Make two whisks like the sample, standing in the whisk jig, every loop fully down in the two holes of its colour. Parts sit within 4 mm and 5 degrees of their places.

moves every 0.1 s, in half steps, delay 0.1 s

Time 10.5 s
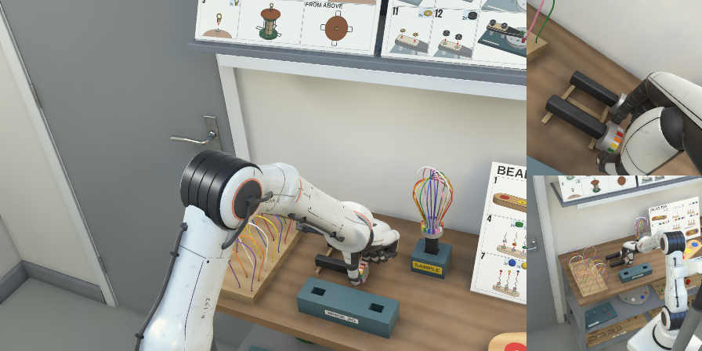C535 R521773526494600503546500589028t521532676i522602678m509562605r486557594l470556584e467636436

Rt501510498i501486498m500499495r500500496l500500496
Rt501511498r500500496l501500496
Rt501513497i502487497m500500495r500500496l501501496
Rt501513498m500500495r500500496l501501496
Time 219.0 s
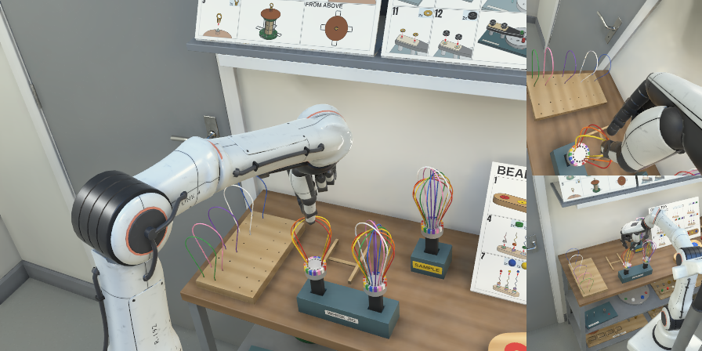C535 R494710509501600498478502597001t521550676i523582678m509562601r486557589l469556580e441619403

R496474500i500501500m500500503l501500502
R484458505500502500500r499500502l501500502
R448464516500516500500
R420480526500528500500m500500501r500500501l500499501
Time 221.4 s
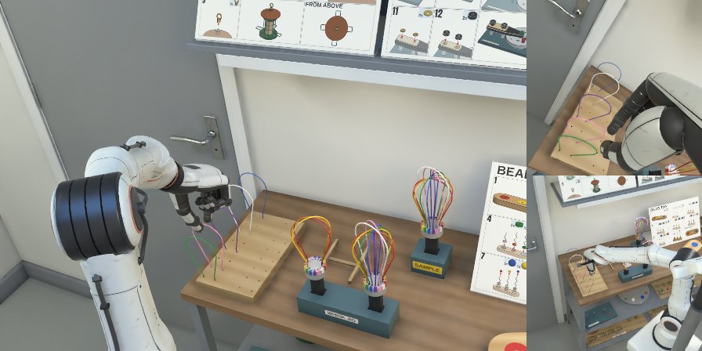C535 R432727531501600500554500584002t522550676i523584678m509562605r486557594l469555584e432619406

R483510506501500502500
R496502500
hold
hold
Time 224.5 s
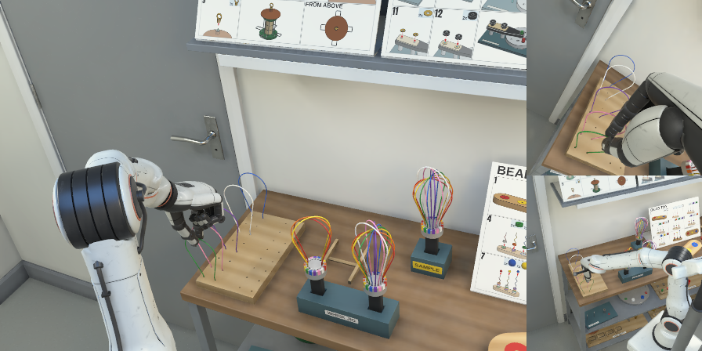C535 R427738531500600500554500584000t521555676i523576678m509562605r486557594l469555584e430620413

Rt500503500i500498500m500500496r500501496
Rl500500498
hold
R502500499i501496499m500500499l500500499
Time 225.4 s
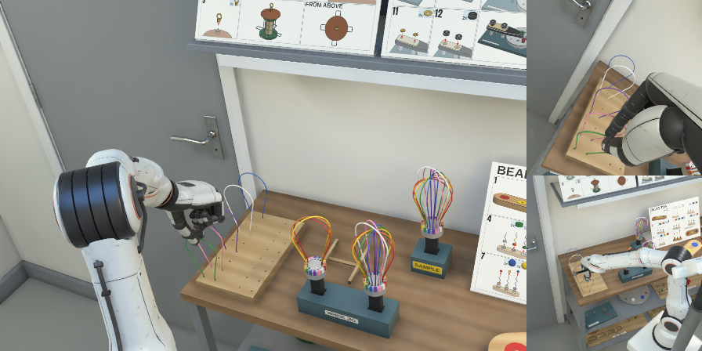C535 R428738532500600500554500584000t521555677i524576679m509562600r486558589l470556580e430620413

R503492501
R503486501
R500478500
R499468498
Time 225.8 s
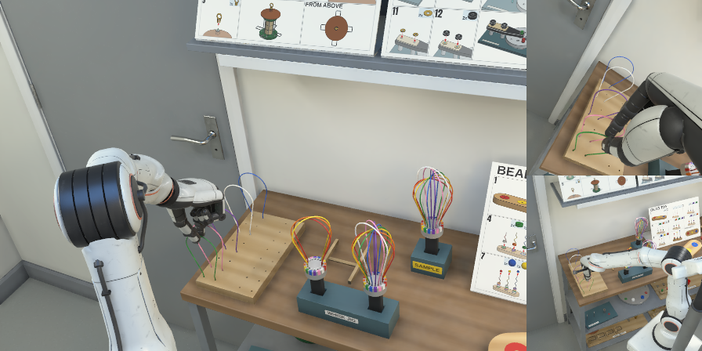C535 R428737533500600500554500584000t521555677i524576679m509562600r486558589l470556580e430620413

R501460497
R510456494
R518452491
R532438483
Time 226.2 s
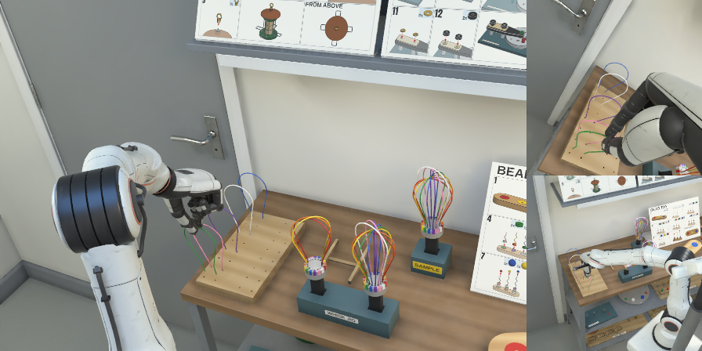C535 R429729533500600500554500584000t521555677i524576679m509562600r486558589l470556580e431620409

R544424475t501503499i500498499r500500499
R554410469
R560402467
R564398467
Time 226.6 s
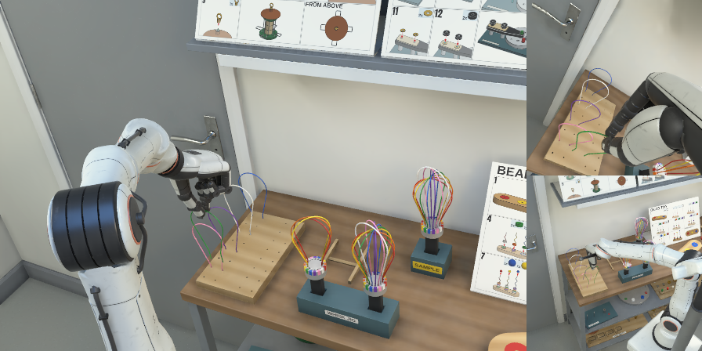C535 R437713528500600501554500584000t522556677i523576678m509562600r486558589l470556580e433619398

R564400467499498498500
R559420470497482499500
R553438479497468499500
R542458488499466498500
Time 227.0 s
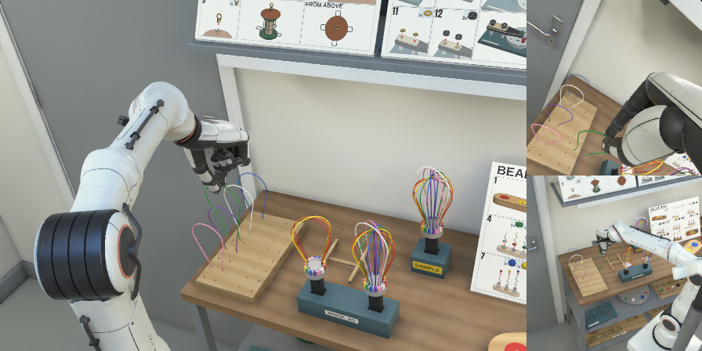C535 R449694522500600501552499585000t522556677i523576678m509562600r486558588l470556580e433619386

R531472490499470498500
R527480490499474498500
R526480493500474500500
R526480493500474500500
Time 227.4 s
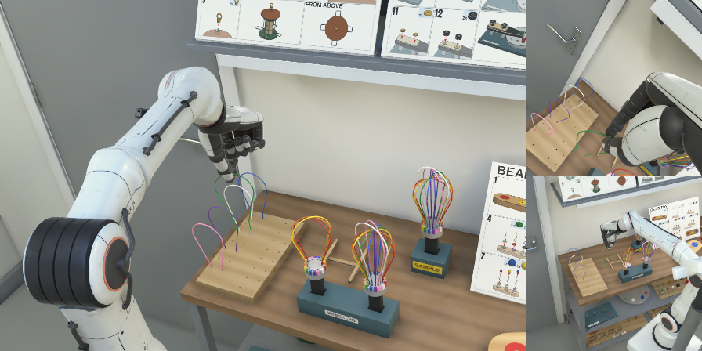C535 R458686519500600499527500596000t522556677i523576678m509562600r486558588l470556580e431619385

R526478493500474500500
R525480491500474500500
R527478490500472500500
R535474488500464500500
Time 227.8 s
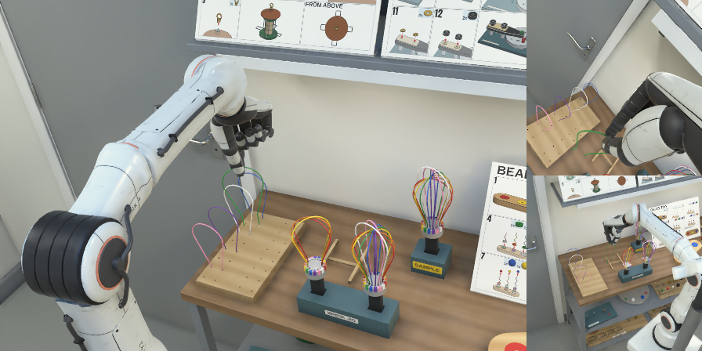C535 R463682518500600500510500600000t522556677i523576678m509562600r486558588l470556580e430619387

R544466487500456500500
R551462487498452501500
R553462486498450501500
R550464485498448501500
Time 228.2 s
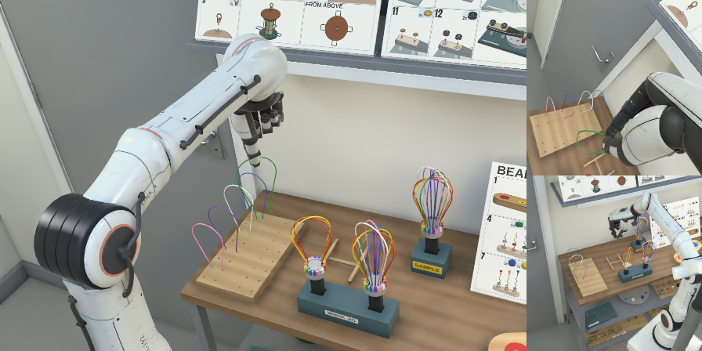C535 R472674515501600500476500597000t522556677i523576678m509562600r486558588l470556580e433619395

R547464485498448501500
R542474488496452500500
R538482488496456500500
R544492487496466500500
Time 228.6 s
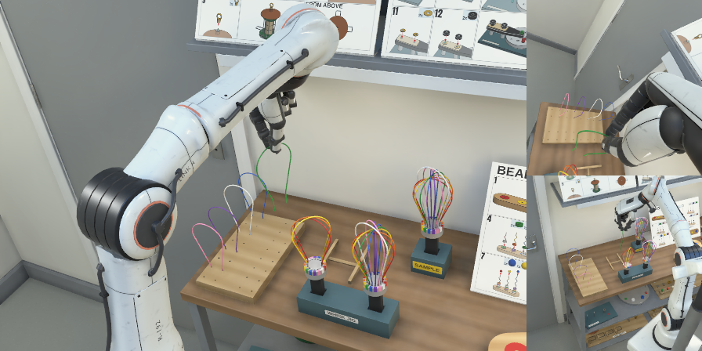C535 R482667513500600501441499581000t522556677i523576678m509562600r486558588l470556580e443620407

R553498483496476500500
R547506485497484502500
R536510489497488502500
R522510491496492500500
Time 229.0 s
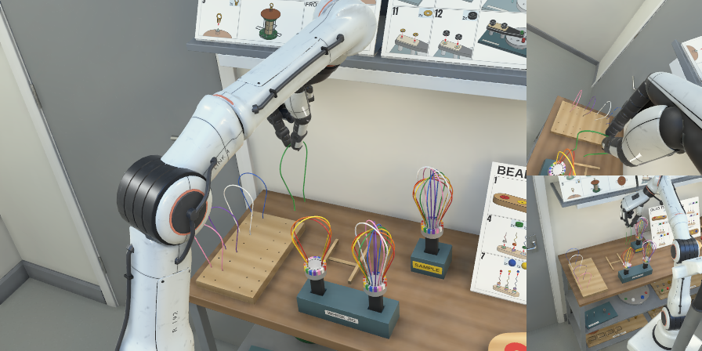C535 R492666510500600501426499567000t522556677i523576678m509562600r486558588l470556580e452623416

R513506494497494499500
R507502496
hold
hold
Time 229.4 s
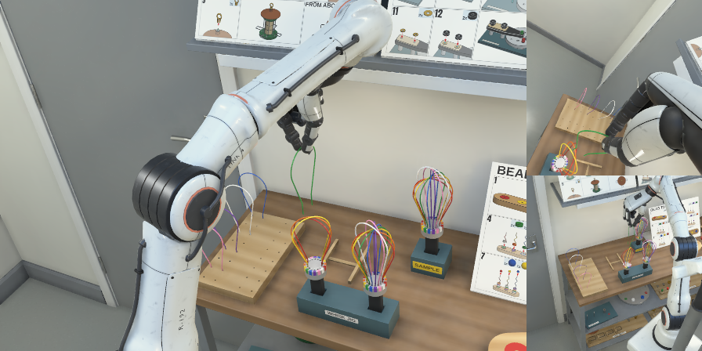C535 R496667509499600500423499563000t522556677i523576678m509562600r486558588l470556580e456625418

hold
hold
hold
hold
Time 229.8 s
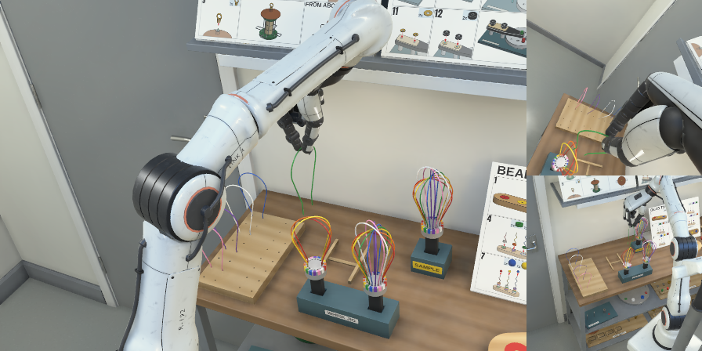C535 R496667509499600500423500563000t522556677i523576678m509562600r486558588l470556580e456625419

R496498498
hold
hold
hold
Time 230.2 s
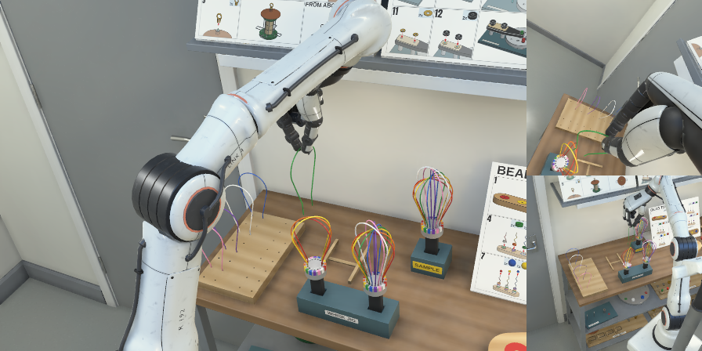C535 R496667509499600500423500563000t522556677i523576678m509562600r486558588l470556580e455624418

R499502498499498498500t501503499i501496499
R500504500t501504499m500500499r499500499l501500499
R500506500497498499500m500500498r499501498
R501506497496498498500l500501498
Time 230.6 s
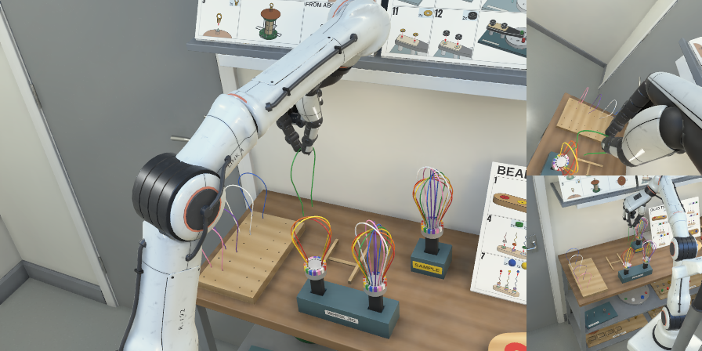C535 R496668509500600499422501563000t522556676i524576679m509562599r486558588l470556580e456625419

R499504498
R499504498499496498500
R500504500499496498500
R500506500497498499500
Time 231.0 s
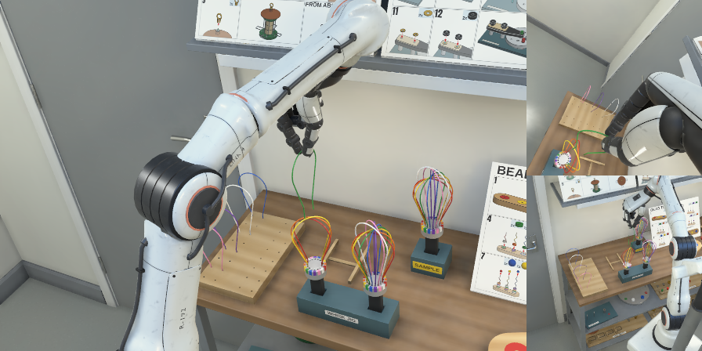C535 R496669509501600497421503562000t522556677i524576679m509562598r486558587l469557578e456625420

R499512498
R499522498
R498524497
R498526497
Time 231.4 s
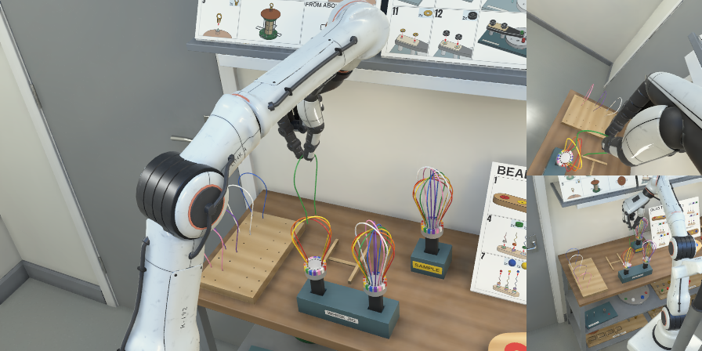C535 R497672509502600496420504560000t522556677i524576679m509562598r486558587l469557578e456625420

R497536499502506499500
R497548499500512500500
R495560496500520500500
R495566496502526499500
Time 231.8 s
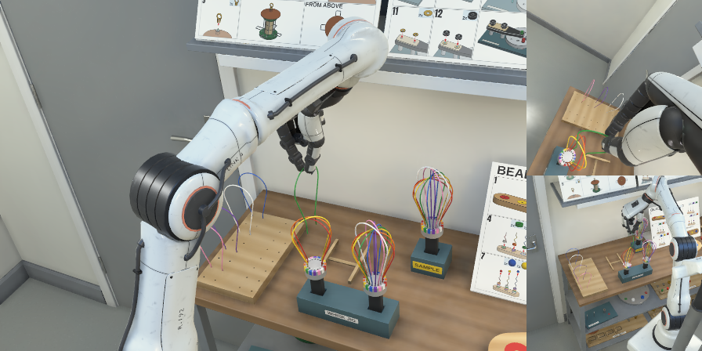C535 R496681509502600495423504564000t522556677i524576679m509562598r486558587l469557578e454624418

R495568496502528499500
R495564496502526499500
R496552498502518499500
R498540497
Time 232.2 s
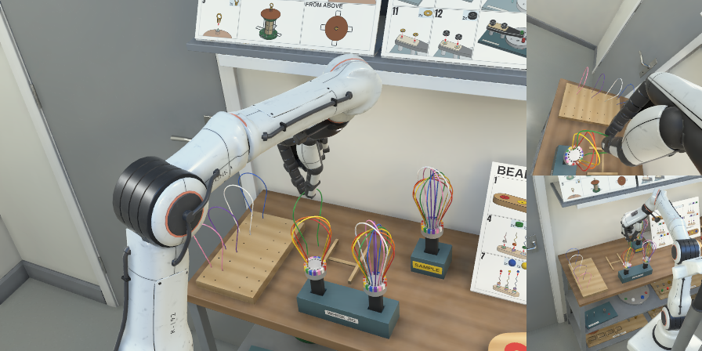C535 R495696509501600494437505577000t522556677i524576679m509562598r486558586l469557578e450622413

R499528498503502498500
R499516498
R499506498
hold
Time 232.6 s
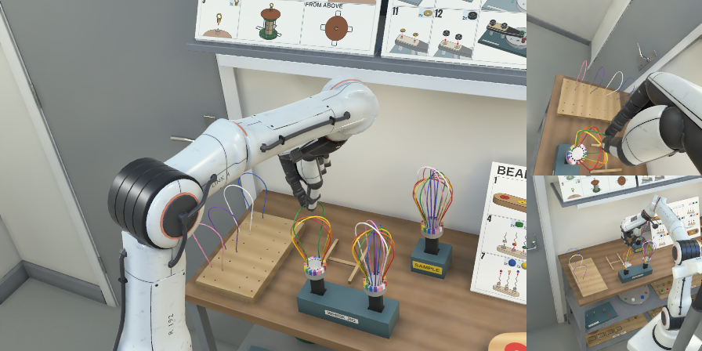C535 R495703509501600495440504580000t522556677i524576679m509562598r486558586l469557578e449622413

hold
hold
hold
hold
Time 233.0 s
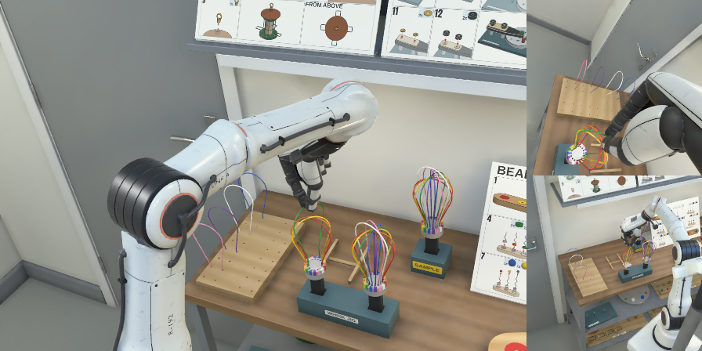C535 R495703509501600496440504580000t522556677i524576679m509562598r486558586l469557578e449622412

hold
hold
hold
R499500498
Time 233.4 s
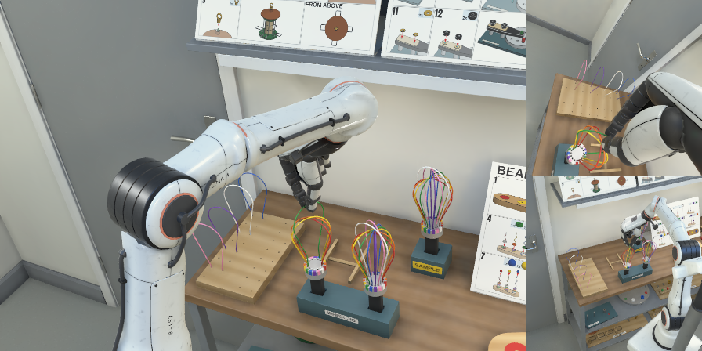C535 R495703509501600496440504580000t522556677i524576679m509562598r486558586l469557578e449622412

R501502497
R501502497
R499502498
R499502498
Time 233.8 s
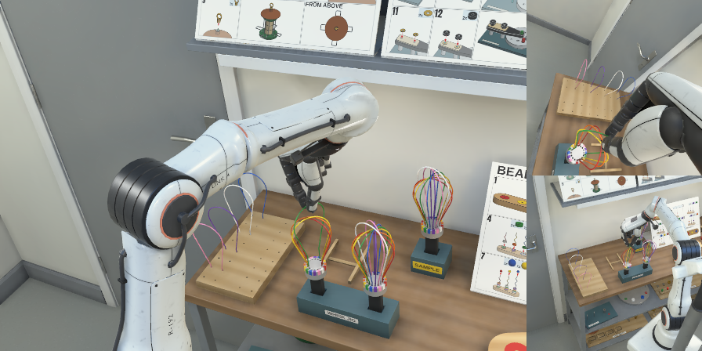C535 R495704509501600496440504580000t522556677i524576679m509562598r486558586l469557578e449622413

R499504498
R499504498
R499504498
R499504498
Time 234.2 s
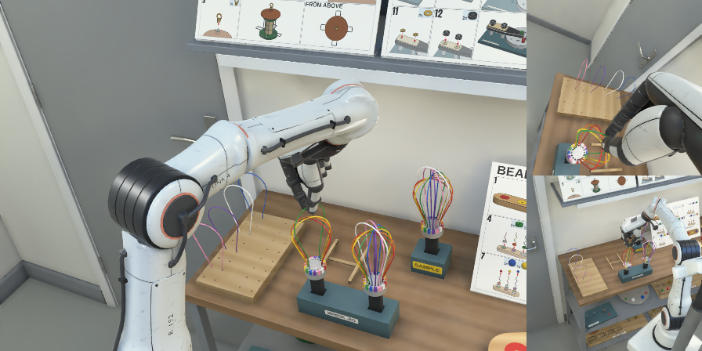C535 R495705509501600496440504580000t522556677i524576679m509562598r486558586l469557578e449622413

R499506498
R499508498
R499508498
R501506497
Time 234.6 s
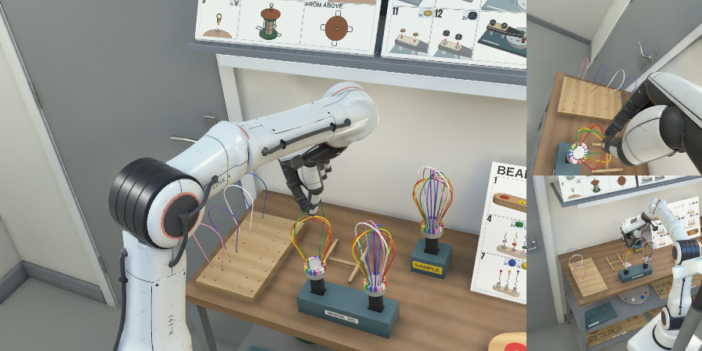C535 R495706509501600496440504580000t522556677i524576679m509562598r486558586l469557578e450622413

R502506499t500503499i500497499m500500499
R500508500t500501500i500499500
R499508498t500499500i500501500m500500501
R499504498t500499500i500501500m500500501
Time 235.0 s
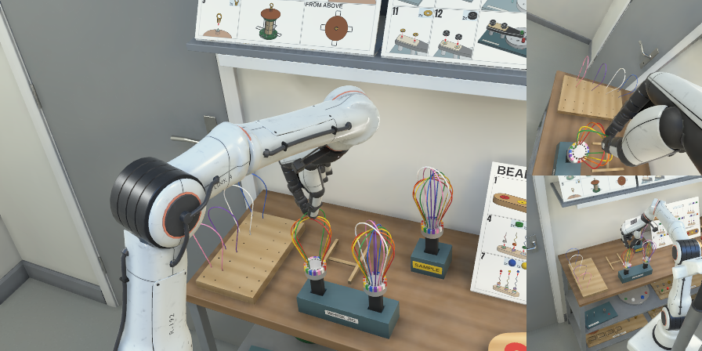C535 R495708509501600496440504580000t522556677i523577679m509562597r486558586l469557578e450622413

R499502498t500498500i500502500
Rt500497500i500503500
Rt500494500i499506500m500500501r500500501l500500501
Rt500496500m500500503r500500503l501499503
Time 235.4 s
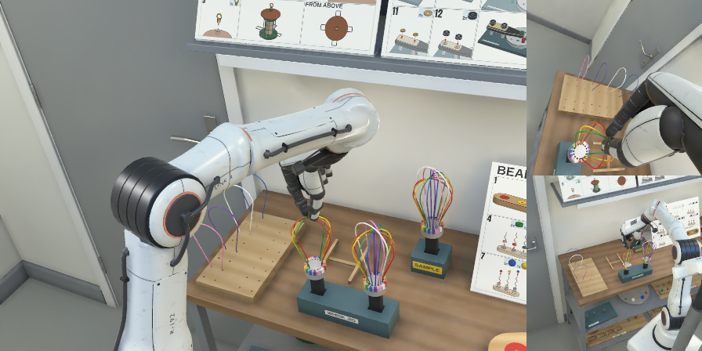C535 R495709509501600496440504580000t522554677i523579679m509562598r486558586l469557578e450622413

Rm500499505l501498504
Rt500499500m500499505r500500503l501498504
R499492498i500500499m500500503r500500503l500500503
R498474501m500501502r500500503l500500502
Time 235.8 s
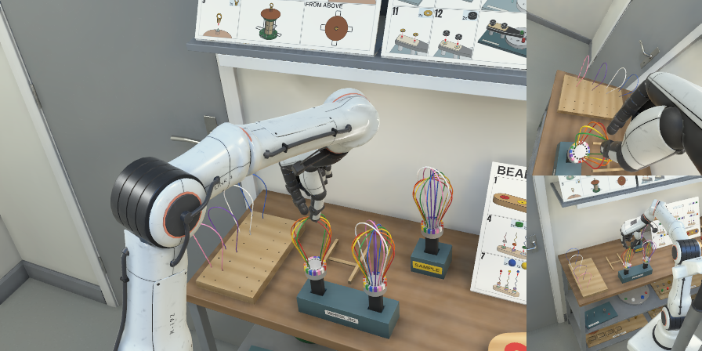C535 R495709509501600496440504580002t521550677i523584679m509562602r486558589l470556582e450622413

R491460512500506500500r500499502
R478464544500520500500r500499502l501500501
R464480574500532500500
R455496591502538499500
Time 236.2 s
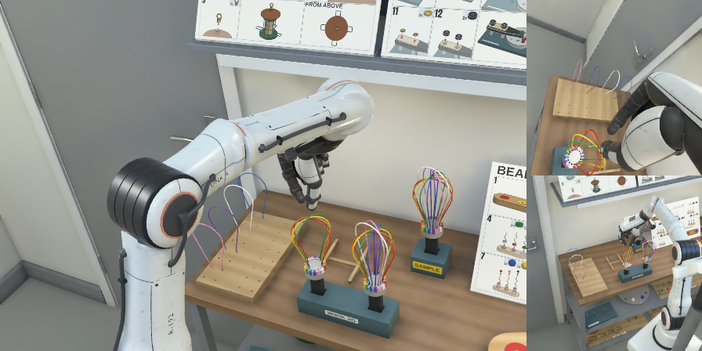C535 R493703513501600496445504584002t521549677i523583678m509562605r486557593l469555584e449622413

R453510598504542500500
R453524598506546499500
R455534594506548499500
R456536591506548499500
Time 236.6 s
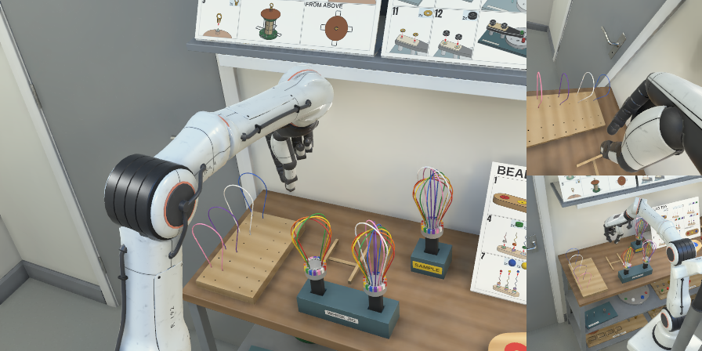C535 R484705534499600495474505596002t521549677i523583678m509562605r486557594l470556585e447623418

R458536587507544496500
R462530575507534496500
R468524562508528497500
R475520551506526499500
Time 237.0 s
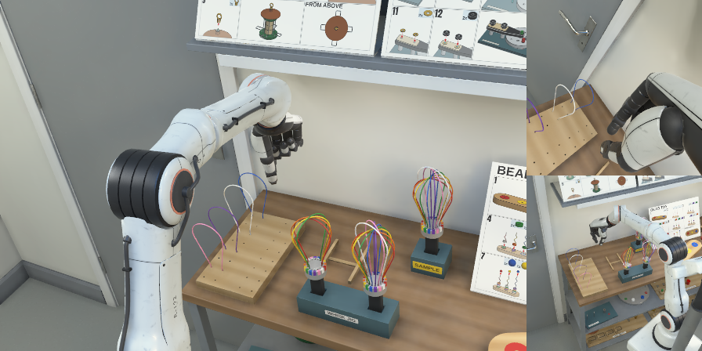C535 R475713553499600496506504600003t521549677i523583678m509562605r486557594l470556585e445625427

R476518548503524498500
R475522551503524498500
R475522551503524498500
R475522551503524498500
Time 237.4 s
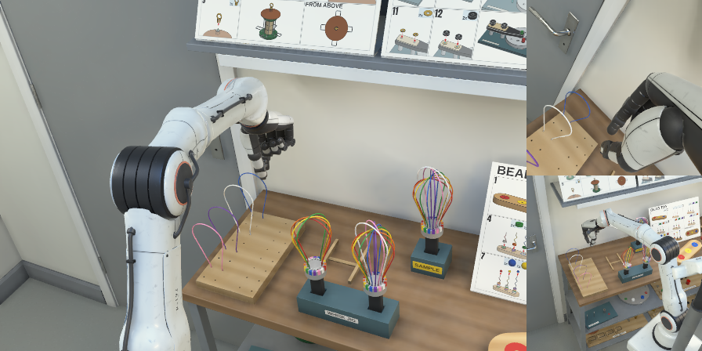C535 R469718565499600497524503597003t521549677i523583678m509562605r486557594l470556585e443628435

R475520551503524498500
R472524557503530498500
R471528563503534498500
R474530556502524499500
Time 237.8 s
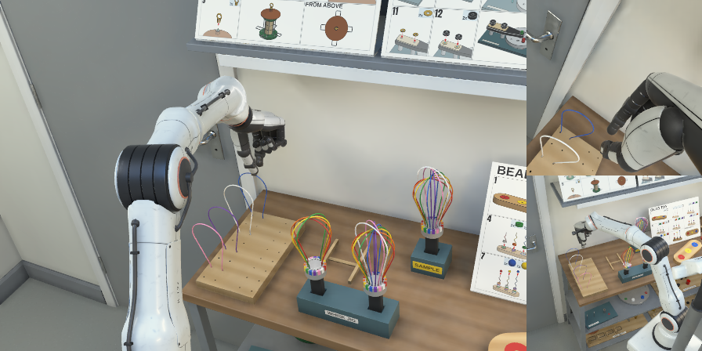C535 R464722575499600499540502591003t521549677i523583678m509562605r486557594l470556585e440634445

R478530544502512499500
R485528533
R488528526
R493518516502500499500
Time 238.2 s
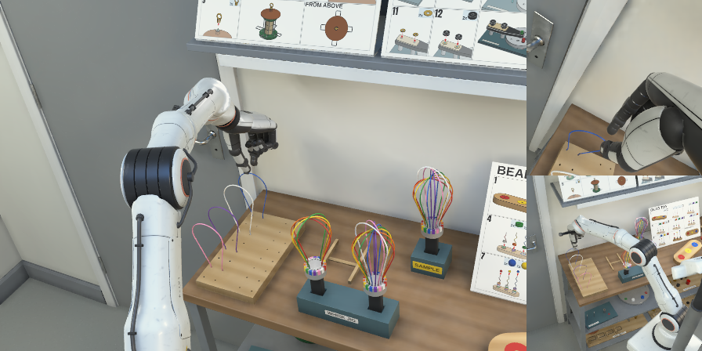C535 R458730588499600499554501584003t521549677i523583678m509562605r486557594l470556585e438643456

hold
hold
hold
hold
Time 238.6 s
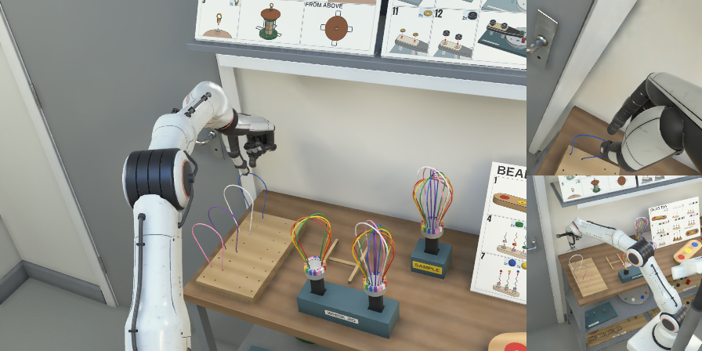C535 R457732590500600499554501584003t521549677i523583678m509562605r486557594l470556585e438645458

hold
hold
R503498498
hold
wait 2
